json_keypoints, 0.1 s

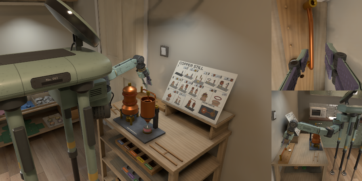R 856 359 135, 40 -1 -92, 92 0 40, 33. Base. Camera -162 -821 715, 56 74 -38, 80 -60 0
{"arm": {"points": [808.6, 359.6, 244.7, 831.9, 359.1, 124.0, 880.7, 358.9, 145.1]}, "base": [0.0, 0.0, 0.000]}

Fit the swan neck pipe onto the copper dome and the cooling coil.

{"arm": {"points": [818.7, 366.1, 221.2, 843.0, 366.0, 100.8, 891.6, 365.8, 122.3]}}
